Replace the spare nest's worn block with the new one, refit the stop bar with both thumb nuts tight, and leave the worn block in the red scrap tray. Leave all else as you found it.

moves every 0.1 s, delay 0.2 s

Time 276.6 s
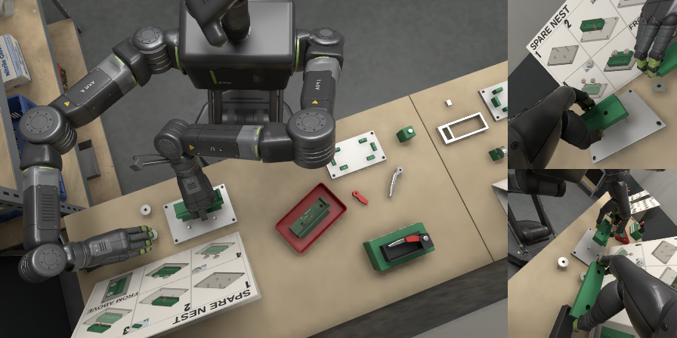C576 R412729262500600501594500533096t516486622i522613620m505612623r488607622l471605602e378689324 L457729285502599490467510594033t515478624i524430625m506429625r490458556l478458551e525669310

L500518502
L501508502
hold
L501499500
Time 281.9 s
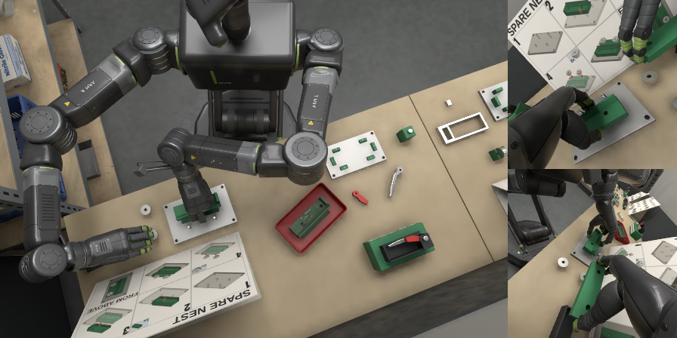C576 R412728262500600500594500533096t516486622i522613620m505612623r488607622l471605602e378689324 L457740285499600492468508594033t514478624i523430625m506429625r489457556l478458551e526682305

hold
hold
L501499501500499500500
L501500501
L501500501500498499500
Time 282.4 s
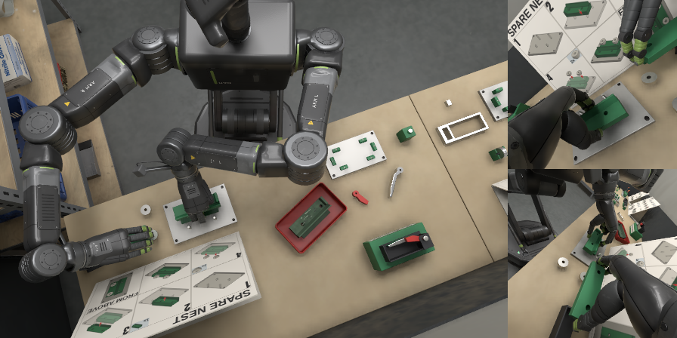C576 R412728262500600500594500533096t516486622i522613620m505612623r488607622l471605602e378689324 L456739285499600492468508594033t514478624i523430625m506429625r489457556l478458551e526682305

L501500501500498499500
hold
hold
hold
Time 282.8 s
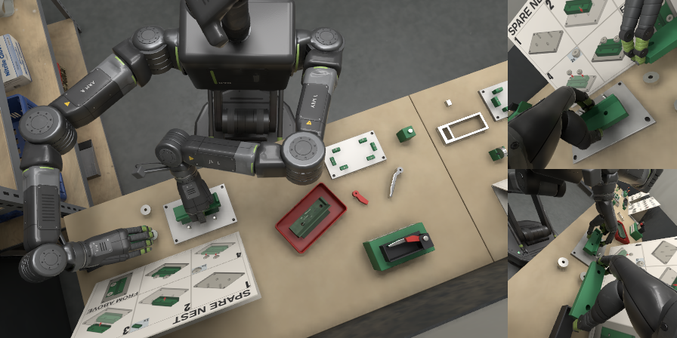C576 R412728262500600500594500533096t516486622i522613620m505612623r488607622l471605602e378689324 L456740285500600492465508593033t514478624i523430625m506429625r489457556l478458551e525682305

L500498501500500500500
L500498500
hold
hold
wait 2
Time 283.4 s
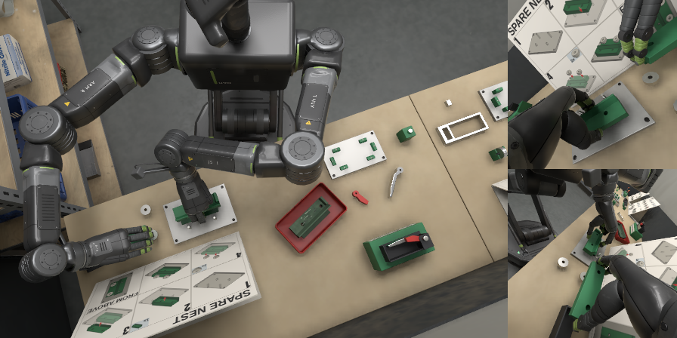C576 R412728262500600500594500533096t516486622i522613620m505612623r488607622l471605602e378689324 L456740285500600492465508593033t514478624i523430625m506429625r489457556l478458551e525682306

L501499501
L501500501
L501501501
hold
L501500501
L501500501
hold
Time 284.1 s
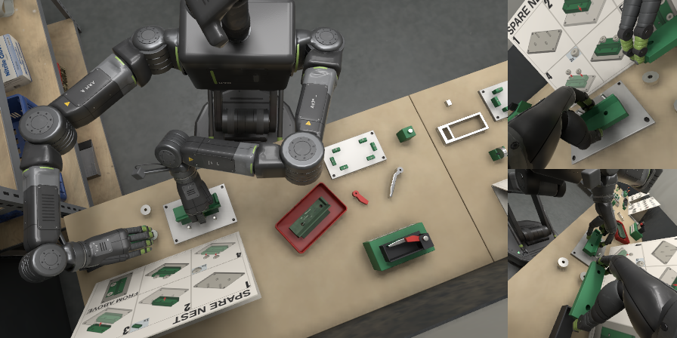C576 R412728262500600500594500533096t516486622i522613620m505612623r488607622l471605602e378689324 L456741285500600492465508593033t514478624i523430625m506429625r489457556l478458551e525683305

hold
L501499501
hold
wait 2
L501499501
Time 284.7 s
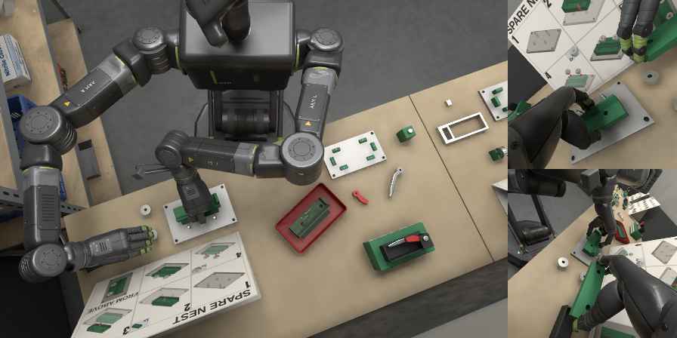C576 R412728262500600500594500533096t516486622i522613620m505612623r488607622l471605602e378689324 L456741285500600492465508593033t514478624i523430625m506429625r489457556l478458551e525683305

L501500501
L501501501
L501501501
L501502501
L501502501
L501502501
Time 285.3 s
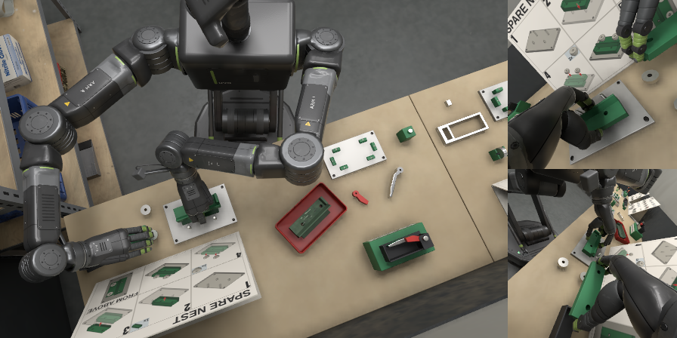C576 R412728262500600500594500533096t516486622i522613620m505612623r488607622l471605602e378689324 L456742285500600492465508593033t514478624i523430625m506429625r489457556l478458551e525683305

L501501501
L501501502
L502502502
hold
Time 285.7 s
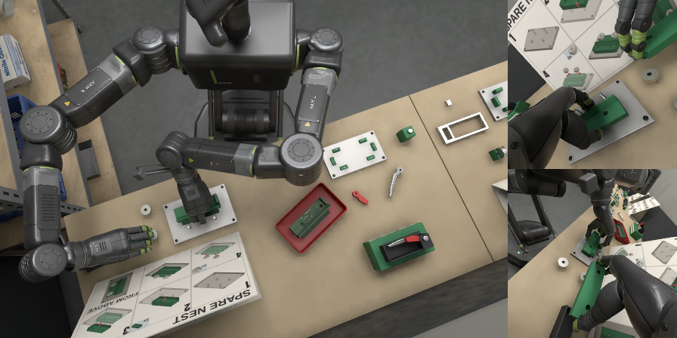C576 R412728262500600500594500533096t516486622i522613620m505612623r488607622l471605602e378689324 L456743285500600492465508593033t514478624i523430625m506429625r489457556l478458551e524684305

hold
Lt502478494i499511497m499510497
L501501501t499500500i500501500m500501500
L501500501t500501500i500499500m500499500
L501499501t500501500i500498500m500499500
L501499502t500501500i500498500m500498500
Lt500502500i500498500m500497500
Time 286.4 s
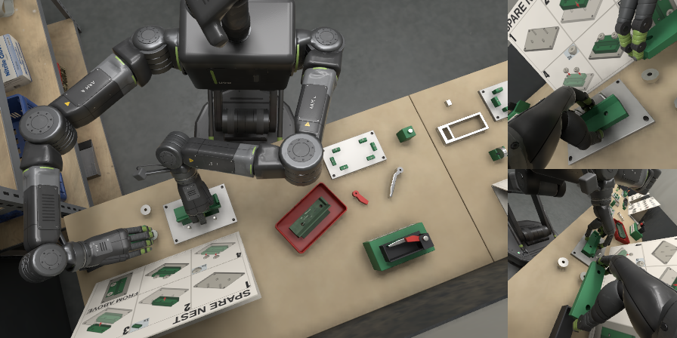C576 R412728262500600501594500533096t516486622i522613620m505612623r488607622l471605602e378689324 L456743285500600492465508593038t514480624i523427625m506428625r489457556l478458551e524684305

Lt501508500i500492500m500491500r500501504l501502502
Lt501507500i500492500m500489500l501503503
Lt501504500i500495500m500493500r500502507l500502505
Lm500500501
Li500501500m500503500r500500503l501500503
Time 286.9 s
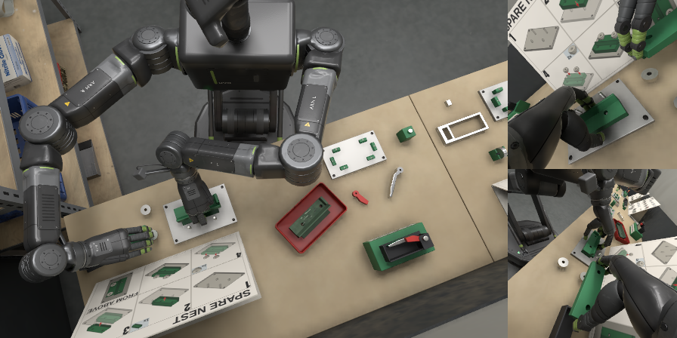C576 R412728262500600500594500533096t516486622i522613620m505612623r488607622l471605602e378689324 L456743285500600492465508593052t515487624i523420625m506419625r490458559l479460553e524684305

Lr500500502l501500502
Lr500500502
Lt500499500l500500502
Lr500500502
hold
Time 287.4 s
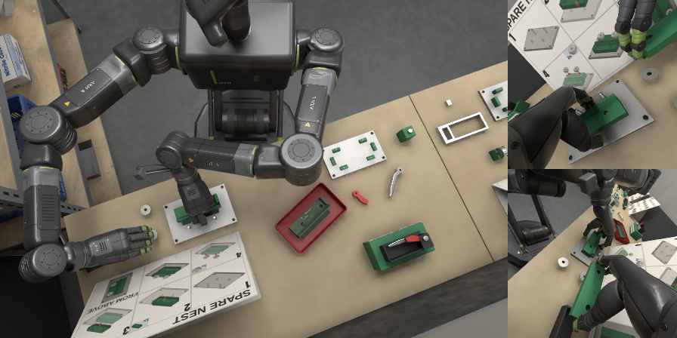C576 R412728262500600500594500533096t516486622i522613620m505612623r488607622l471605602e378689324 L456743285500600492465508593053t515487624i523420625m506419625r490459565l479461558e525684305

hold
L501494501
L501488501
L501481501
L501475500
L502467500
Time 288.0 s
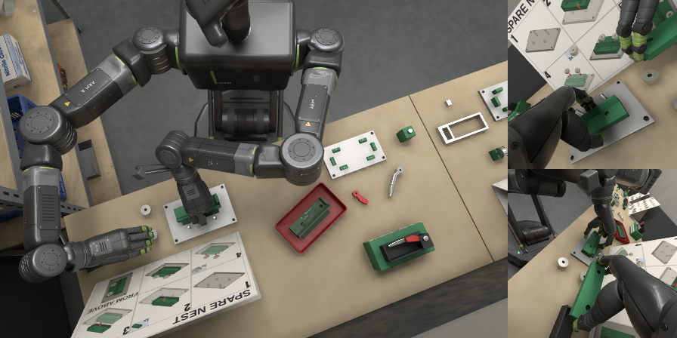C576 R412728262500600500594500533096t516486622i522613620m505612623r488607622l471605602e378689324 L456741285500600492465508593052t515487624i523420625m506419625r490459566l479461559e525683305

L505463502
L513465505500502500500e513474505
L523471508501503500500e523468507
L532477511501504500500e532467508
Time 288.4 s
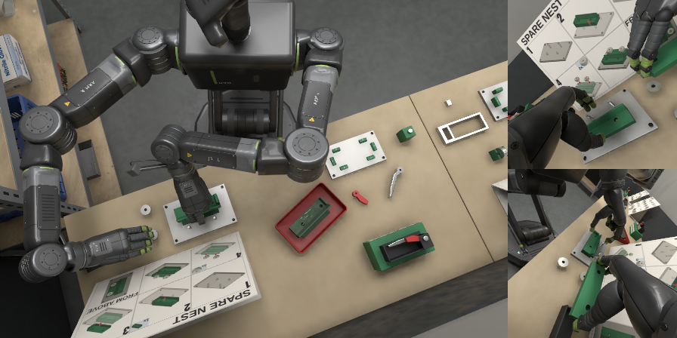C576 R412728262500600500594500533096t516486622i522613620m505612623r488607622l471605602e378689324 L457729285500600492465508593052t515487624i523420625m506419625r490459566l479461559e526678306

L537481513501505500500e538471509
L539485514501506500500
L539485513501506500500e541479511
L539483513501505500500e541477515
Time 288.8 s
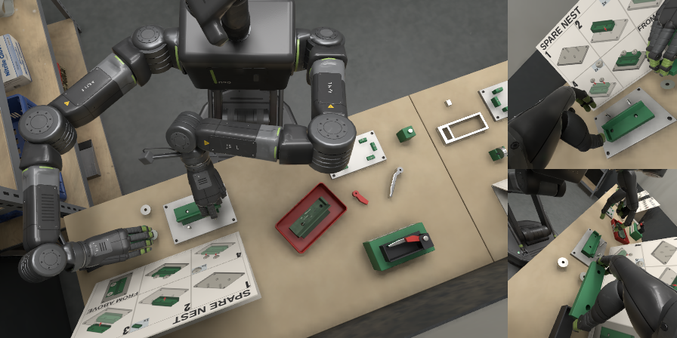C576 R412728262500600500594500533096t516486622i522613620m505612623r488607622l471605602e378690324 L470719289500600493472507596052t515487624i523420625m506419625r490459566l479461559e543664310

L539484515501505499500
L536488513501505499500
L531488508501504500500
L525490506501503500500
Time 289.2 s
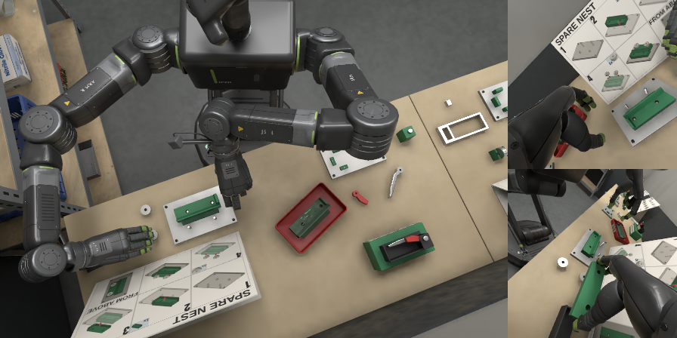C576 R412728262500600500594500533096t516486622i522613620m505612623r488607622l471605602e378689324 L484714294499600494478506597052t515487624i523420625m506419625r490459566l479461559e556657314

L518492506500502500500
L511495505
hold
hold
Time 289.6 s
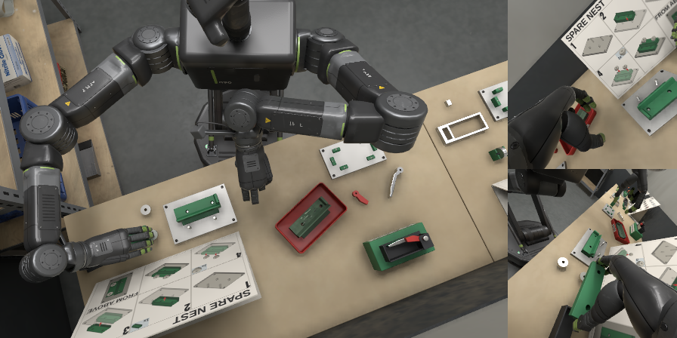C576 R412728262500600500594500533096t516486622i522613620m505612623r488607622l471605602e378689324 L494710297499600494483506598052t515487624i523420625m506419625r490459566l479461559e569657318

hold
hold
R507498503 L507498503500501500500
R514497505 L514497505501502500500
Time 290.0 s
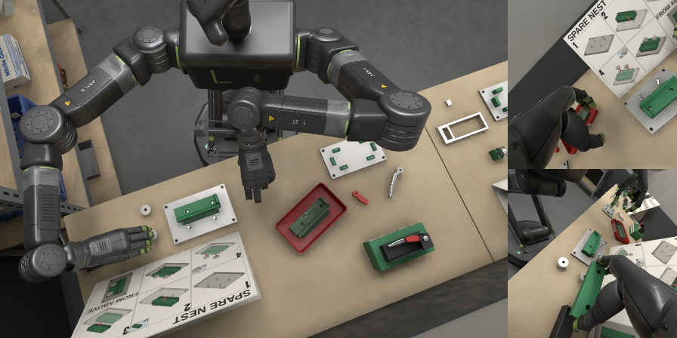C576 R412728262500600500594500533096t516486622i522613620m505612623r488607622l471605602e378689324 L495710297499600494483505598052t515487624i523420625m506419625r490459566l479461559e569657318

R522497507 L522495508501503500500
R528497509 L528495510501504500500e531503514
R536498511 L535494512501505500500
R543498513 L541494514501506500500
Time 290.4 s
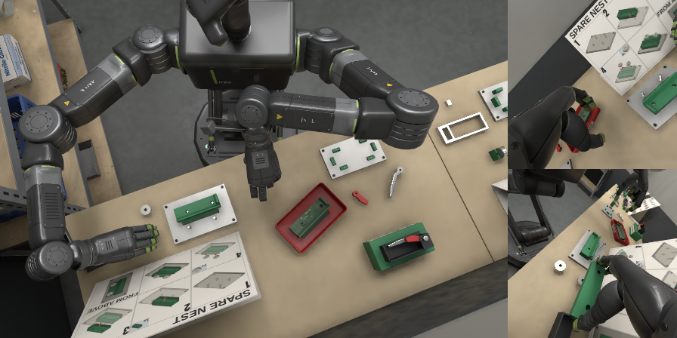C576 R416728263500600500594500533096t516486622i522613620m505612623r488607622l471605602e378689325 L499709299499600495485504599052t515487624i523420625m506419625r490459566l479461559e575658320

R546498514e505497496 L544493516501506500500
R545498514 L545493516501506500500
R543498513 L544493516501506500500
R542499513 L543493516502506500500
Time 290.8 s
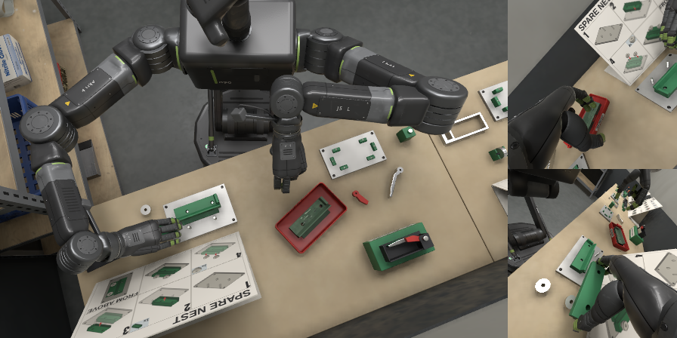C576 R435728268499600500594500533096t516486622i522613620m505612623r488607622l471605602e379688323 L517706305499600497494503600052t515487624i523420625m506419625r490459566l479461559e598665333

R543499513e513496490 L543494516502506500500
R542500512 L543495515502506500500
R532505510 L538495513501505500500
R519512507 L532495510501505499500
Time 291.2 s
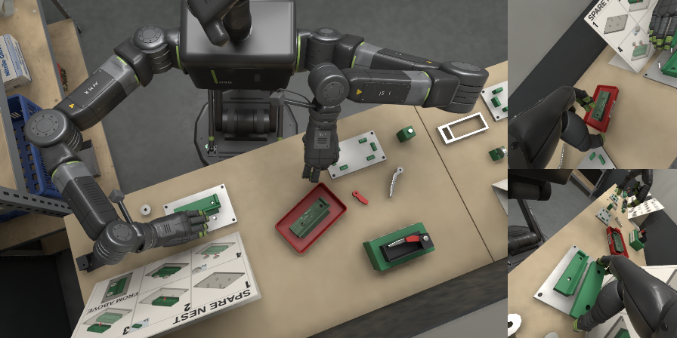C576 R452728273499600500594500533096t516486622i522613620m505612623r488607622l471605602e384687320 L535704311498600499503501600052t515487624i523420625m506419625r490459566l479461559e614676349

R507515503 L523496508501504499500
R500515501e500505499 L515496506
R499509501 L507497504
R499502501 L502498502
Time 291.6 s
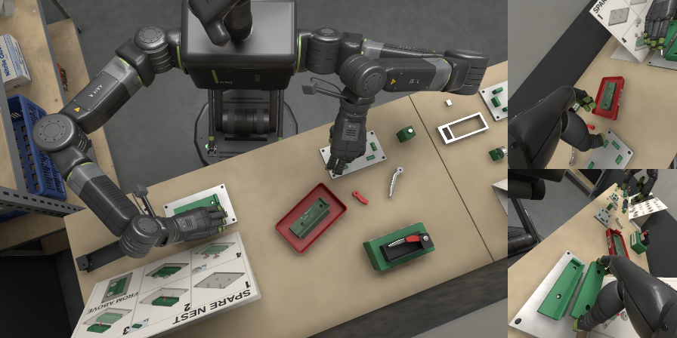C576 R460732275499600500594500533096t516486622i522613620m505612623r488607622l471605602e386689318 L546703314498600500509500600052t515487624i523420625m506419625r490459566l479461559e620683359

hold
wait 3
R498499500 L498499501
R497499500
L498499501
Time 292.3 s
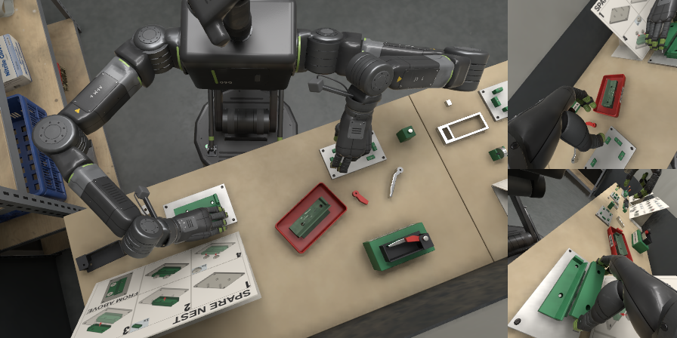C576 R459735275500600500594500533096t516486622i522613620m505612623r488607622l471605602e385689319 L548703315498600500509500600052t515487624i523420625m506419625r490459566l479461559e621684361

L499499501500501500500
hold
hold
R500499501 L499499501
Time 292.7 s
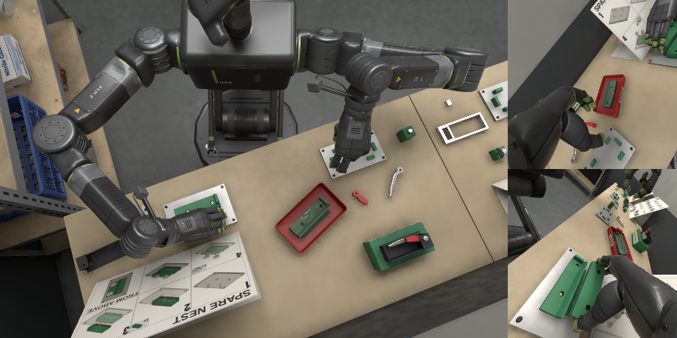C576 R459735275500600500594500533096t516486622i522613620m505612623r488607622l471605602e385690319 L548703315498600500509500600052t515487624i523420625m506419625r490459566l479461559e621684361

R500500501500500501500
R501501501501500501500
R501501501501500501500
hold
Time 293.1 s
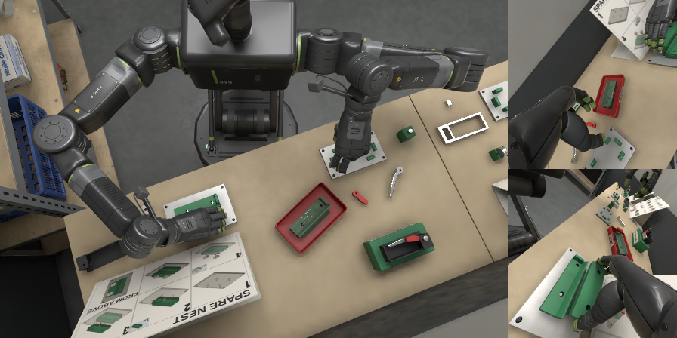C576 R459735275499600501594501533096t516486622i522613620m505612623r488607622l471605602e385690319 L548703315498600500510500600052t515487624i523420625m506419625r490459566l479461559e621684361

hold
R499499501
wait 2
R499500500
hold
R499500501
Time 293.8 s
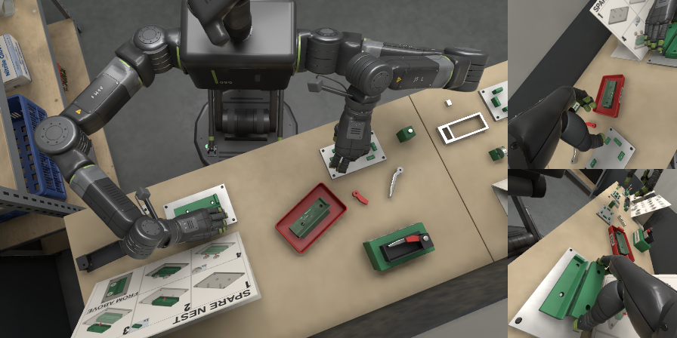C576 R459736275498600501594501533096t516486622i522613620m505612623r488607622l471605602e386690318 L548703315498600500510500600052t515487624i523420625m506419625r490459566l479461559e621684361

R499499501
hold
hold
R499499501
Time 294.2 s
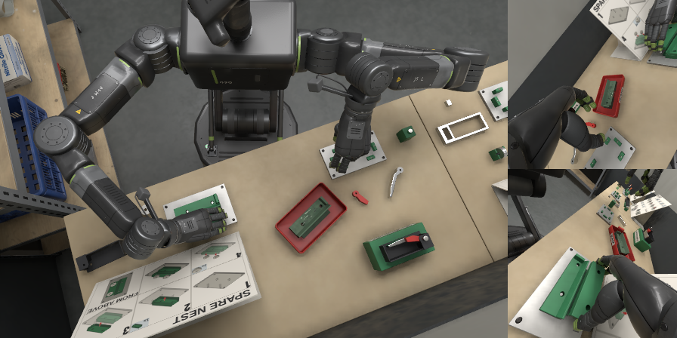C576 R459736275498600501594501533096t516486622i522613620m505612623r488607622l471605602e386690318 L548703315498600500510500600052t515487624i523420625m506419625r490459566l479461559e621684361

R500500501
R500501501
R500501502
R499501502
R499502501
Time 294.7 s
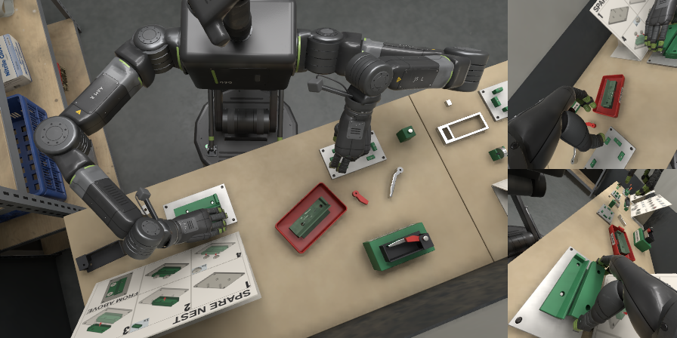C576 R459737275498600501594501533096t516486622i522613620m505612623r488607622l471605602e386690318 L548703315498600500510500600052t515487624i523420625m506419625r490459566l479461559e621684361

hold
R499500501
hold
hold
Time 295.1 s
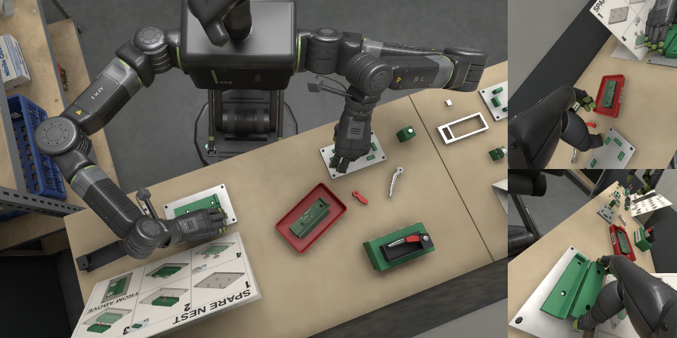C576 R459738275498600501594501533096t516486622i522613620m505612623r488607622l471605602e386691318 L548703315498600500510500600052t515487624i523420625m506419625r490459566l479461559e621684361

R500500501
R500502501
R500503501
R500504501
R499504501
R499505501
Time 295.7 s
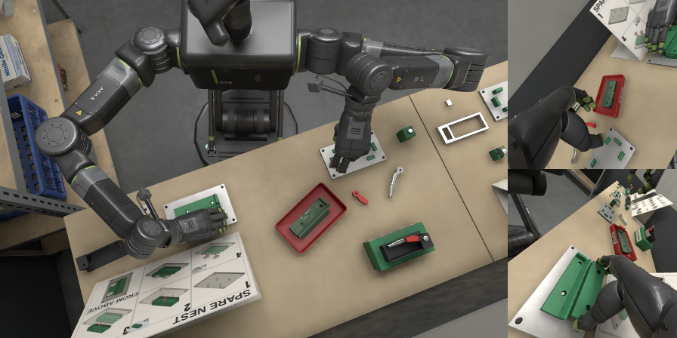C576 R459739275498600502594501533096t516486622i522613620m505612623r488607622l471605602e386691318 L548703315498600500510500600052t515487624i523420625m506419625r490459566l479461559e621684361

R499505501
R499504501
R499504501
R500504500
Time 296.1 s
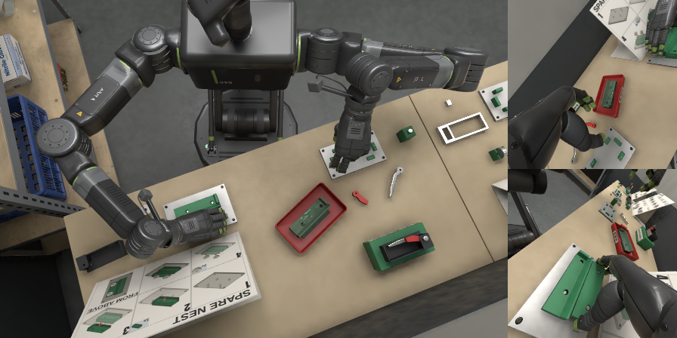C576 R459742275498600502594501533096t516486622i522613620m505612623r488607622l471605602e385693318 L548703315498600500510500600052t515487624i523420625m506419625r490459566l479461559e621684361

R500504500
R500502501
hold
hold
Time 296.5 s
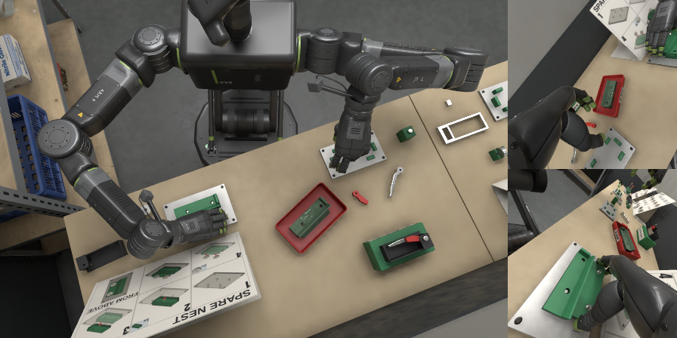C576 R459743275498600501594501533096t516486622i522613620m505612623r488607622l471605602e386694318 L548703315498600500510500600052t515487624i523420625m506419625r490459566l479461559e621684361

R500501501t499513503i499485505m500492502
R500500501t501500500i500500501m500499500
Rt500499499i500501499m500501499r500501499l500501499
R499499501t500499499i500500499m500502499r500502499l500502499
Rt499499499i500500499m500502499r500503498l500504497
Rt499498499i500502499m500503498r500504498
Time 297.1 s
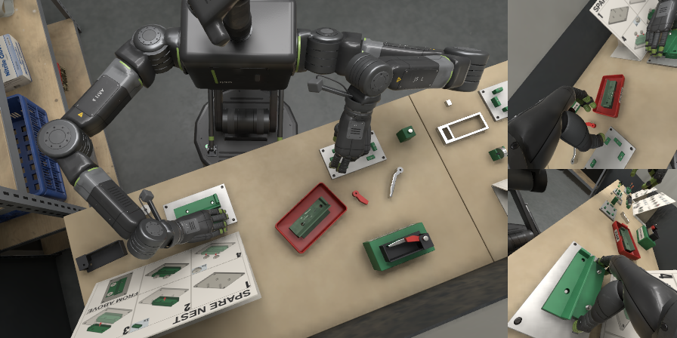C576 R459743275499600502594501533096t516483621i522616619m505614622r488608621l472604602e386694318 L548703315498600501510500600052t515487624i523420625m506419625r490459566l479461559e621684361

Rt500492495i500508494m500507494r500512492l500512490
Rt502490494r500510493
Rt499493495i499503497r500508494
R500498501t499497498i499499501r500503498l499504496e501495500
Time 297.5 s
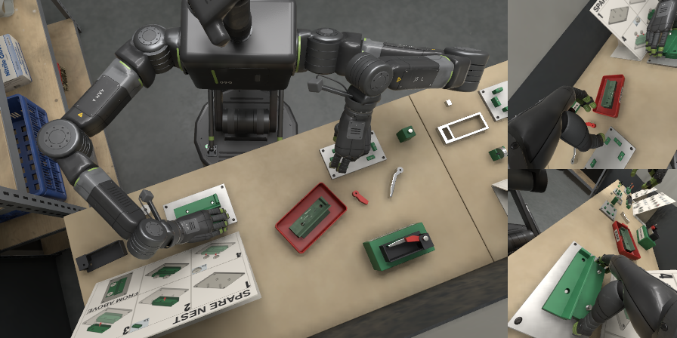C576 R459743275498600502594501533096t515480619i522619617m505618619r488614618l472608600e386694318 L548703315498600500510500600052t515487624i523420625m506419625r490459566l479461559e621684361

R500494501m499500500l499504496
R500488501
R499482501i500499500
R498477501l499503497
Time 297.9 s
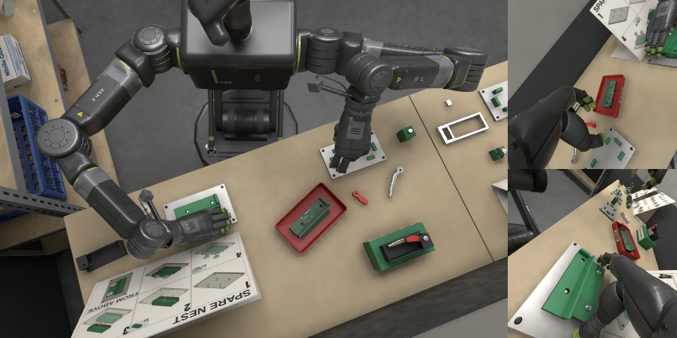C576 R459742275498600501594501533096t515473614i521622615m504622616r487622612l472614595e386692318 L548703315498600500510500600052t515487624i523420625m506419625r490459566l479461559e621684361

R495475500500498500500
R491476500500495500500
R484481498500492500500
R479487497500489499500e500495501
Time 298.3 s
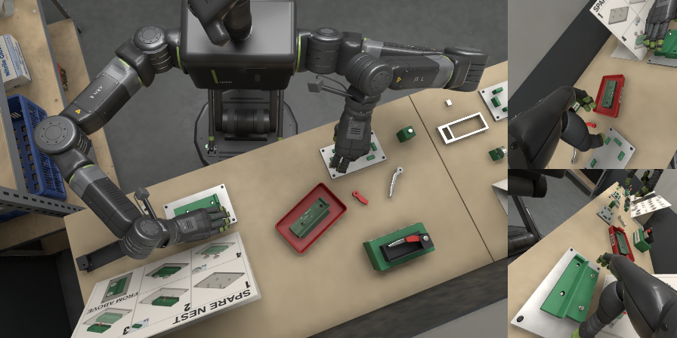C576 R458733275498600501594501535096t515473614i521621615m504622616r487622612l472615594e386689318 L548703315498600500510500600052t515487624i523420625m506419625r490459566l479461559e621684361

R476491497500487499500
R476491497500487499500
R479493497499489500500
R483495497499491500500
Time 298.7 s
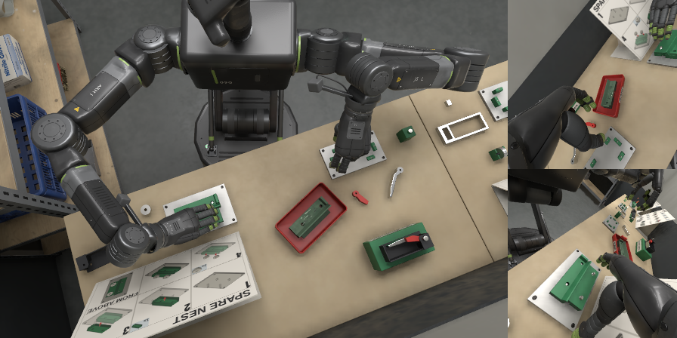C576 R451729274499600501588500547096t515473614i521621615m504622616r487622612l472615594e386688318 L548703315498600500510500600052t515487624i523420625m506419625r490459566l479461559e621684361

R487496498500493500500
R491496499500495500500
R495498500500497500500
hold
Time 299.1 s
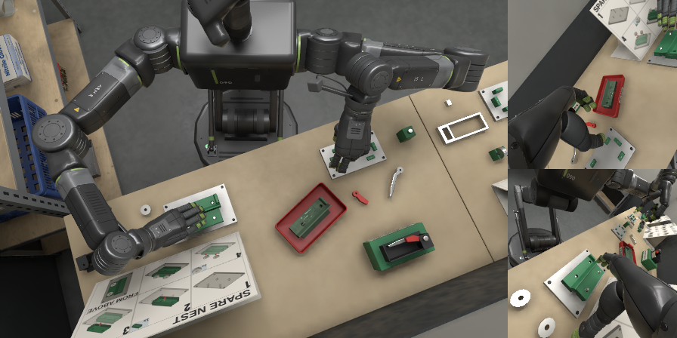C576 R444727272500600500581500559096t515473614i521621615m504622616r487622612l472615594e386688318 L548703315498600500510500600052t515487624i523420625m506419625r490459566l479461559e621684361

hold
R500499501
Ri500499501
Rt500504503i501496504m501497502r500489504l499502499
Rt501508505i502490507m502492505r500452502l501477512
